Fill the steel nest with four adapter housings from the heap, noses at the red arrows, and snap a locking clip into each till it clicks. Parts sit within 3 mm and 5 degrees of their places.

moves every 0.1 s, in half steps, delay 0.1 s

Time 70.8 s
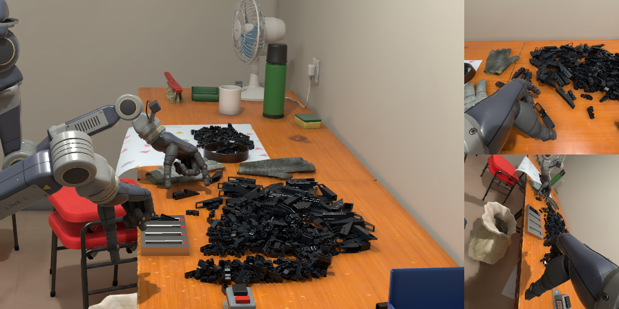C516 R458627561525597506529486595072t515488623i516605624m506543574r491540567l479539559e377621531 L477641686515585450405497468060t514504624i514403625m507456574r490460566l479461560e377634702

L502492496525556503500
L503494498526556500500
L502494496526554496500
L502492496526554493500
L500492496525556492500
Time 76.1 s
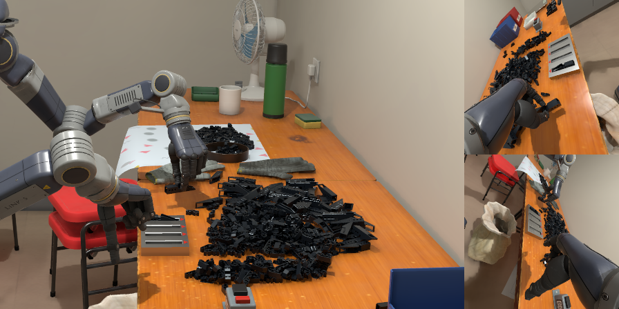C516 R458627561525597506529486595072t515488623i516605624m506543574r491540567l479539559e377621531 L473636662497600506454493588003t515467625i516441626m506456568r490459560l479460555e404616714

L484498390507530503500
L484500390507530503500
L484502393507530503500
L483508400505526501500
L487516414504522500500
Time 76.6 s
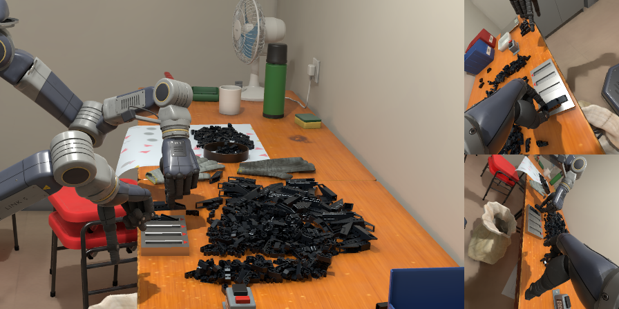C516 R458627561525597506529486595072t515488623i516605624m506543574r491540567l479539559e377621531 L469637633496599514480485597003t515467625i516441626m506456568r490459560l479460555e417610700

L491516442503516501500
L493512469500508500500
L495506489
hold
hold
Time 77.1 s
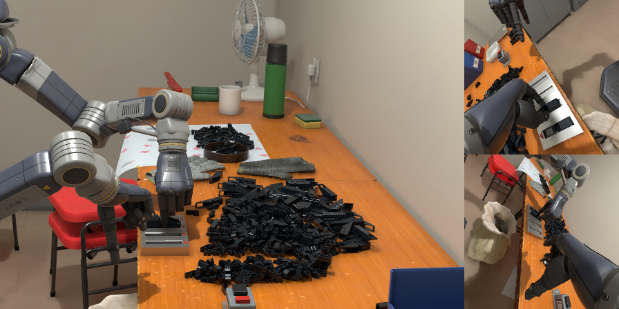C516 R458627561525597506529486595072t515488623i516605624m506543574r491540567l479539559e377621532 L468640624497599516487484598003t515467625i516441626m506456568r490459560l479460555e420609694

hold
hold
L498498501500502500500
Le505492504
L498498501500500500500
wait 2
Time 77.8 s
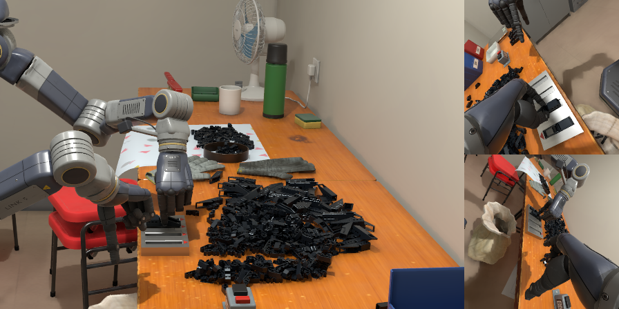C516 R458627561525597506529486595072t515488623i516605624m506543574r491540567l479539559e377621532 L468640624497599516488484598003t515467625i516441626m506456568r490459560l479460555e420608695

L498500504500498496500
L498502504499498494500
L498504504
L497506502
L497506502
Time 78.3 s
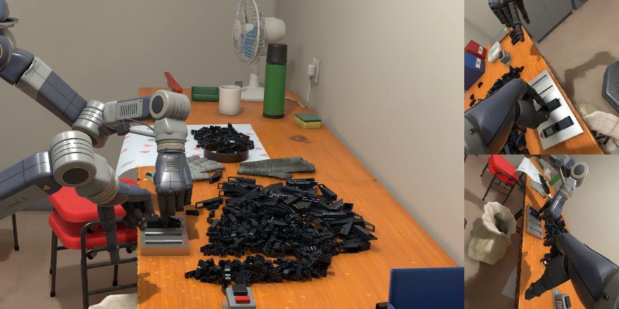C516 R458627561525597507529486595072t515488623i516605624m506543574r491540567l479539559e377621532 L468640624500599516487485598003t515467625i516441626m506456568r490459560l479460555e419609696

L498504501
L497502499
L495502499
L496502500496500500500
L497502502488500500500
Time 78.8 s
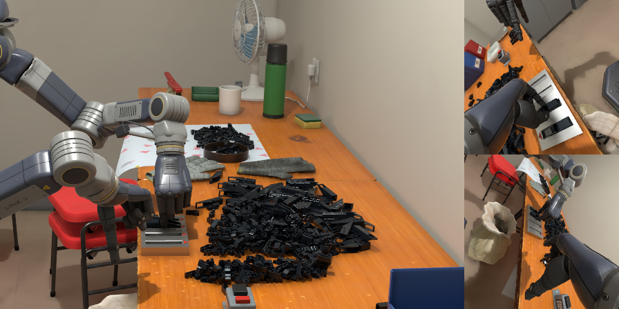C516 R458627561525597506529486595072t515488623i516605624m506543574r491540567l479539559e377621532 L467642624500599515487485598003t515467625i516441626m506456568r490459560l479460555e418610696

L496502505482498502500
L495502508478498502500
L498502508482500502500
L497502507488500500500
hold
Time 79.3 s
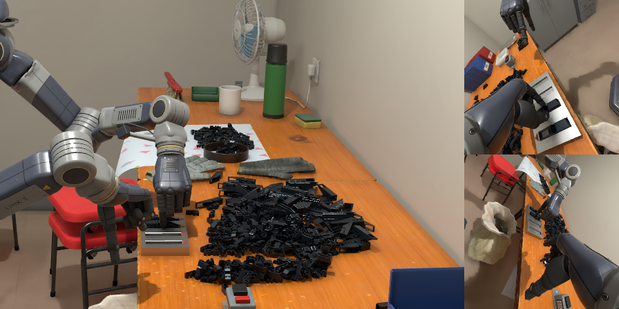C516 R458627561525597506529486595072t515488623i516605624m506543574r491540567l479539559e377621532 L467642624499600501486499599003t514467625i516441626m506456568r490459560l479460555e413614698

hold
hold
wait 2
Lt501497499i500503499
Lt501500500i500501500
Lt500502500i500498500
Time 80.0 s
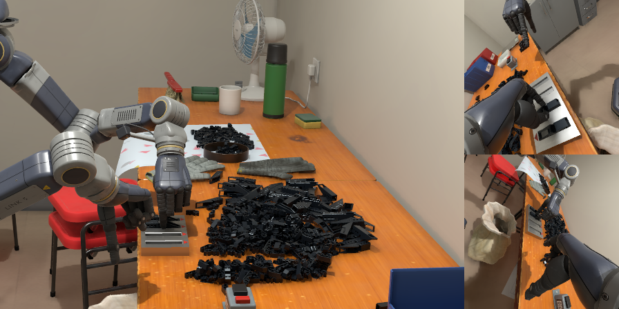C516 R458627561525597506529486595072t515488623i516605624m506543574r491540567l479539559e377621532 L467642624499600498486501599004t514467625i516440626m506456568r490459560l479460555e412615699

Lt500503500i500497500
Lt500504500i500496500
Lt500508500i499491500m500500502r500500501l500500501
Lt501509500i499491500m500501503r500500502l500501502
Lt501508500i499492499m500501504l500501503
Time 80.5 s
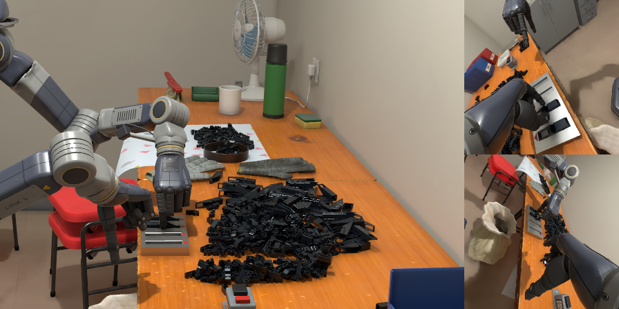C516 R458627561525597506529486595072t515488623i516605624m506543574r491540567l479539559e377621532 L467642624499600498486501599014t514473624i515433626m506456569r490459561l478460556e412615699

Li499495499m500501503r500500502l501501503
Lt501503500i500498500m500500502r500500502
L498498501i500502500m500500502r500500502l500500502
L498496501r500500502
L498486501i500503500m500499502r500500502l500500501
L498476501t500497500
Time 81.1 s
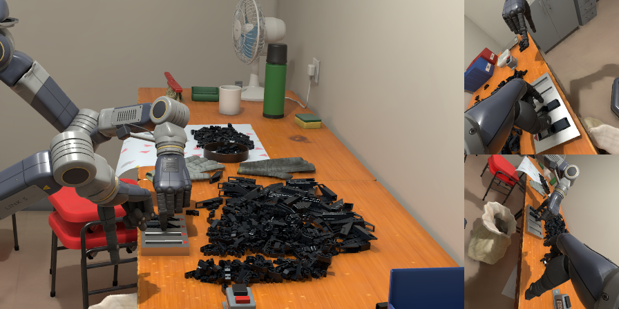C516 R458627561525597506529486595072t515488623i516605624m506543574r491540567l479539559e377621532 L467642624498600499486501599019t516478624i515430625m507457573r490459565l478461559e413615699

L498472501
L498476501i500501500
L500484500t499498500
hold
L498498501
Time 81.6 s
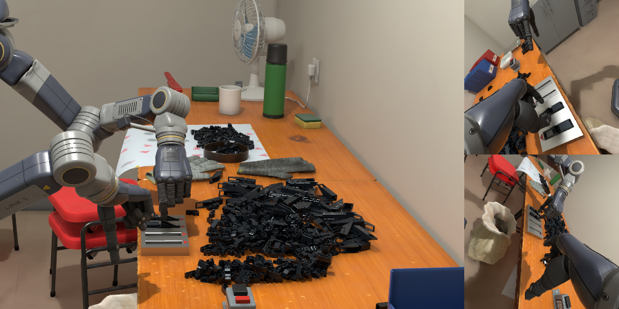C516 R458627561525597506529486595072t515488623i516605624m506543574r491540567l479539559e377621532 L467636624499600498486501599016t516475624i515432625m507456574r490459566l478461560e414613699

hold
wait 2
L505498516501494497500t500510500i500491500
L515496536501484495500t500518500i500483500
L526494562503470489500t500525500i500476500
L534494582505458485500t500521500i500479500
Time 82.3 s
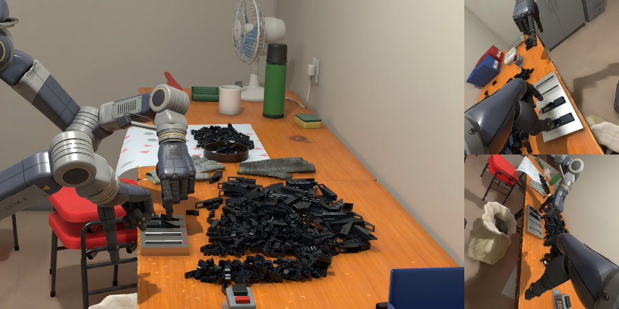C516 R458627560525597507529486595072t515488623i516605624m506543574r491540567l479539559e377621532 L470636629502600499477501597033t515486624i515420625m507456574r490459566l478461560e413614700

L539496594507450484500
L541498597508448483500i500495500e466516533
L543498598513448483500
L545500601514446484500
L548500602515446486500
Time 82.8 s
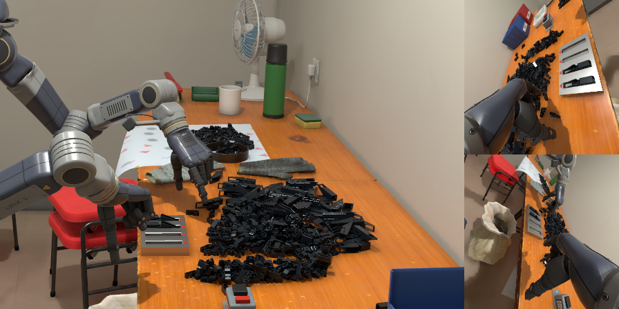C516 R458627561525597507529486595072t515488623i516605624m506543574r491540567l479539559e377621531 L484635658515598514431500573058t515503624i515403626m507456574r490459566l478461560e403619710

L550502601518448487500
L549502599519448489500
L548502597520448490500
L548502597521446492500
L548504597519448493500e527476502
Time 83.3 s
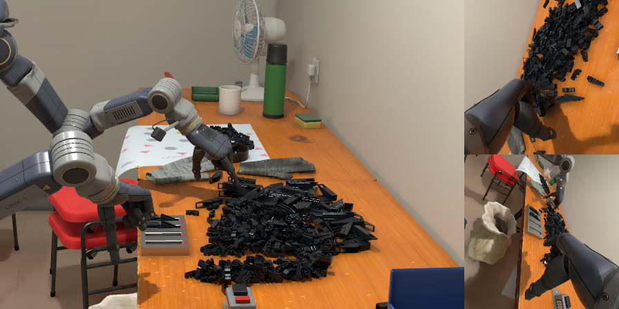C516 R458627561525597506529486595072t515488623i516605624m506543574r491540567l479539559e377621531 L497636686511592537405499530058t515503624i515403626m507456574r490459566l478461560e404618711

L542514587518454496500e529476501
L533522573517462497500
L522522547511476498500
L511518522506488499500
L502508508
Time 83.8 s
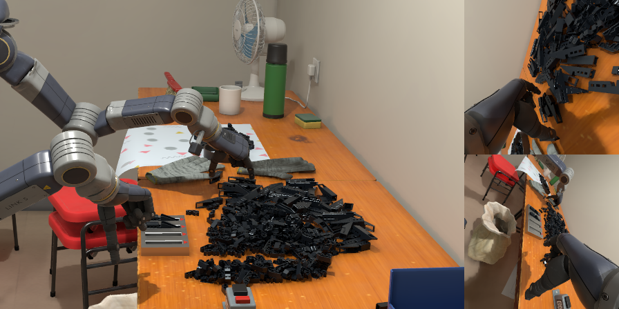C516 R458627561525597506529486595072t515488623i516605624m506543574r491540567l479539559e377621531 L505640703501587549400500502058t515503624i515403626m507456574r490459566l478461560e409614710

hold
L498500501
hold
hold
hold
L497506499501498502500
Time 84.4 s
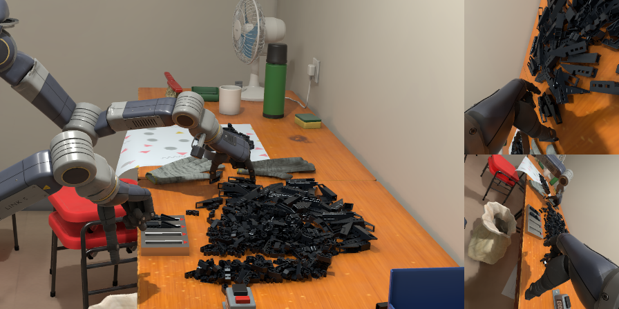C516 R458627561525597506529486595072t515488623i516605624m506543574r491540567l479539559e377621531 L505641703500587550400500501058t515503624i515403626m507456574r490459566l478461560e409614710

L497512499
L498518501
L498522501
L500520500
L498516501
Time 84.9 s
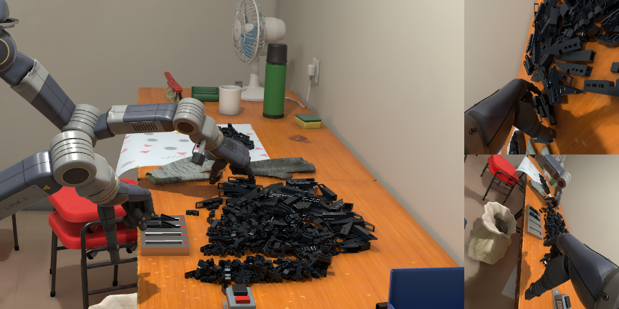C516 R458627561525597506529486595072t515488623i516605624m506543574r491540567l479539559e377621531 L505646703499587550400499500058t515503624i515403626m507456574r490459566l478461560e409615709

L498508501
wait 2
Lt500495500i500507500
Li500510500
Lt500495500
Lt500495500i501504500
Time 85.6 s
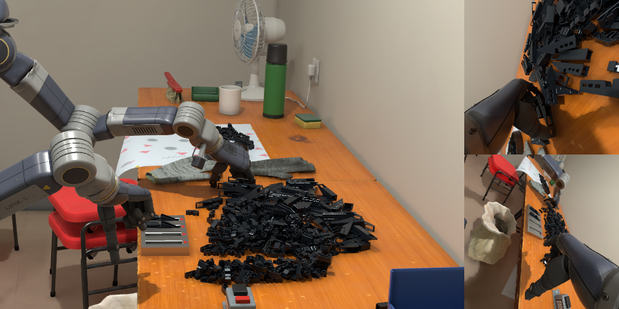C516 R458627561525597506529486595072t515488623i516605624m506543574r491540567l479539559e377621531 L505647703499587550400499500051t515499624i514410626m507456574r490459566l478461560e408615709

Lt500498500i501500500
Lt500495500i501504500m500500499r500500499l501500499
Lt500495500i501506500m500500497r500500497l501500497
Lt500494500i500507500
L498498501t500494500i500508500m500500497r500500497
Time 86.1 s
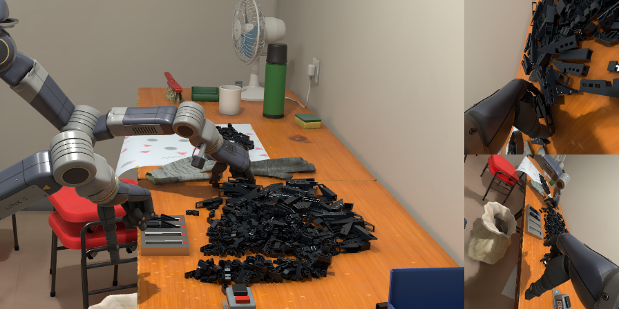C516 R458627561525597506529486595072t515488623i516605624m506543574r491540567l479539559e377621531 L505647703499587550400499500047t515496624i515411625m507456573r490459564l479461558e408615709

L498494501m500500497r500500497l500500498
L497484499m500500497l500499498
L499470498t500493501m500500497r500499498
L500468500
L498472501m500500498r500499498l500499499
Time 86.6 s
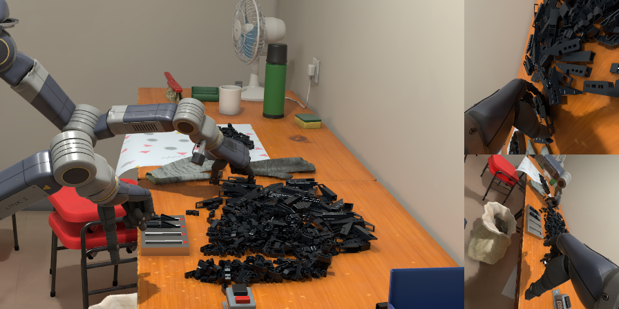C516 R458627561525597506529486595072t515488623i516605624m506543574r491540567l479539559e377621531 L505643703499586550400499500047t515496624i514412625m507456568r490459560l479460555e410614709

L498480501
hold
hold
hold
L497492499498500501500
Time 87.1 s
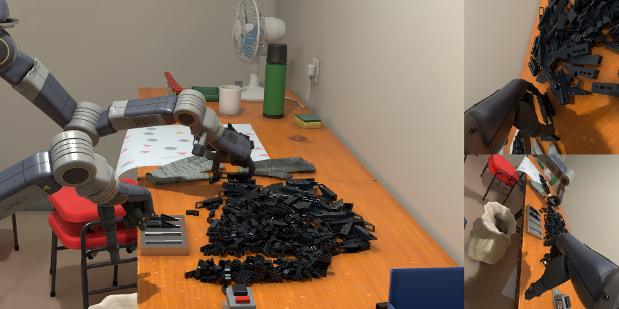C516 R458627561525597506529486595072t515488623i516605624m506543574r491540567l479539559e377621531 L505640703499587550400499500047t515496625i514412625m507456567r490458559l478459554e410613709

L492482498493500500500
L482474494480504498500
L471472492467506499500
L463474485453508500500
L456482482443512502500e466518516
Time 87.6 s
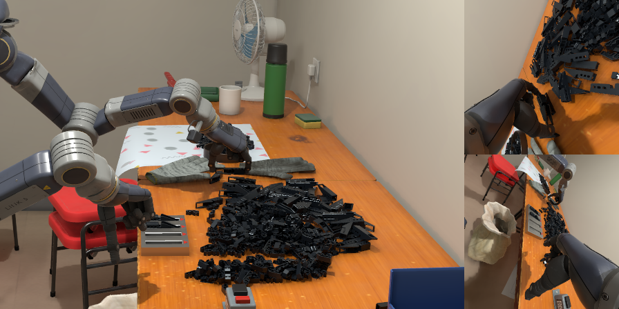C516 R458627561525597506529486595072t515488623i516605624m506543574r491540567l479539559e377621531 L502636701501593537400500503047t515496625i514412625m507456567r490458559l478459554e408615711

L454490482437512504500e460522515
L454494482435512505500
L451500481435512505500
L451504481436512506500
L454510479437512508500
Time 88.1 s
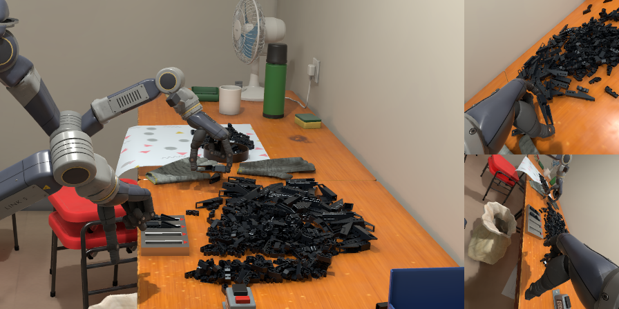C516 R458627561525597506529486595072t515488623i516605624m506543574r491540567l479539559e377621531 L488633693499597475401502514047t515496625i514412625m507456567r490458559l478459554e395623712

L460518480440512509500
L467528485450510510500
L474534488462508507500
L483540492479504504500
L492542498492502502500
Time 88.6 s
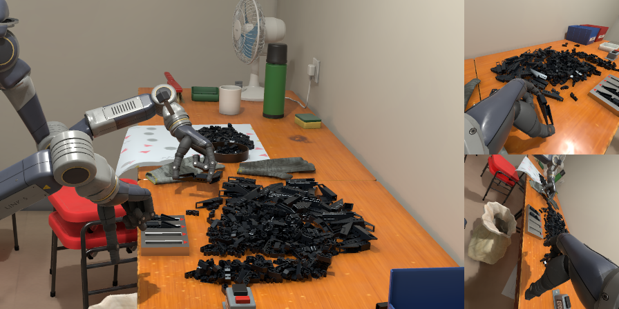C516 R458627561525597506529486595072t515488623i516605624m506543574r491540567l479539559e377621531 L479638687489577437402504522047t515496625i514412625m507456567r490458559l478459554e390627709

L496534500
L497524499
L498514501
L498506501
L498502501
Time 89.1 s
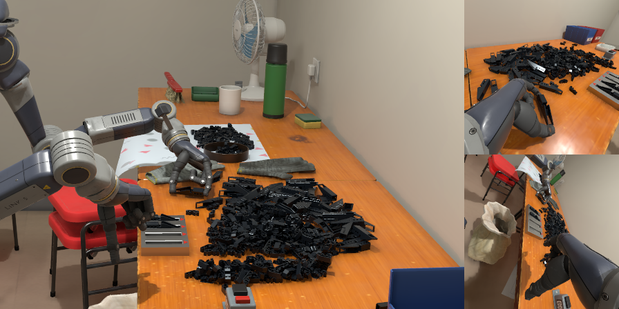C516 R458627561525597506529486595072t515488623i516605624m506543574r491540567l479539559e377621531 L478646686488574434403504522047t515496625i514412625m507456567r490458559l478459554e388628707

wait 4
L499500498
hold
hold
hold
Lt500497500i501503500
Lt499500500i500500501
Lt500502500i500498500
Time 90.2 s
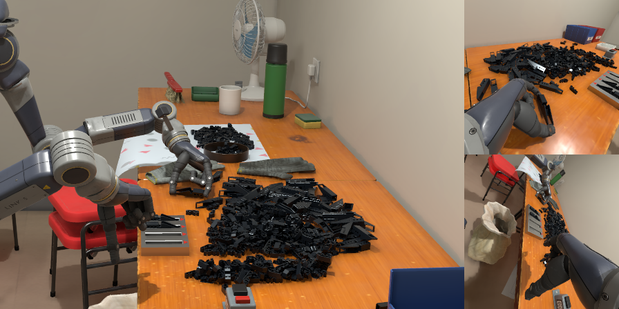C516 R458627561525597506529486595072t515488623i516605624m506543574r491540567l479539559e377621531 L479646686487575435403503522047t515496625i515412625m507456567r490458559l478459554e388628707

Lt500503500i500497500
Lt500504500i500497499
Lt499508500i500492500m500500502r500500502l500500501
Lt499509499m500500505r500502503l500500502
Lt499508499m500500506r500502504
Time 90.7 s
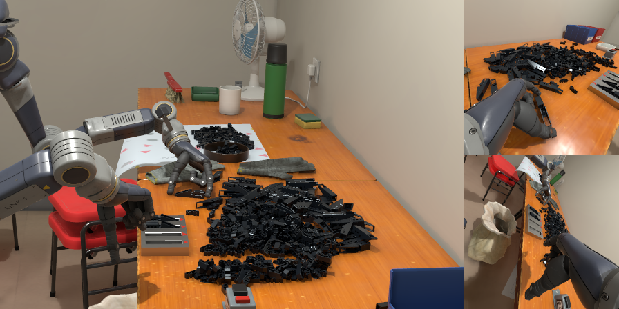C516 R458627561525597506529486595072t515488623i516605624m506543574r491540567l479539559e377621531 L479647686488575434403503522060t515505625i514403625m507456569r490459561l478459555e388628707

Lt500503499r500502503l500500502
Lt500498500m500500503r500500502
L498496501t500496500r500500502l500500502
L498488501i501501500
L498480501502496499500t500498500r500500502
L496476500504490500500r500499502l501501502
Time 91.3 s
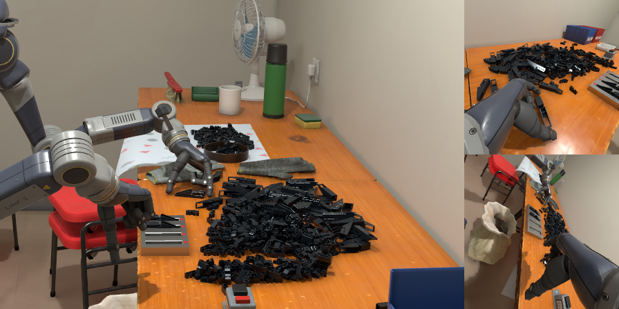C516 R458627561525597506529486595072t515488623i516605624m506543574r491540567l479539559e377621531 L479646686488575434403504522060t515504624i515402625m507456574r490460564l478459558e388628707

L495478499511478498500
L495484499518462498500l501501501
L493490497522450501500
L492492495525446503500
L494492494525446506500
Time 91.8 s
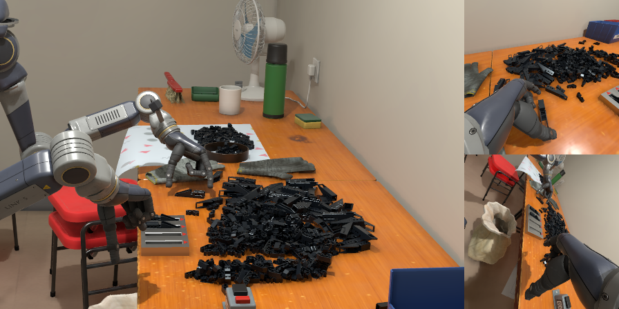C516 R458627561525597506529486595072t515488623i516605624m506543574r491540567l479539559e377621531 L478641686507584446401502490059t515504624i515403625m507456574r490460566l479461559e379634700

L497492495523444507500
L497494495522444510500
L497494495522446512500
L500494496521446515500
L500496496520444518500e562480506
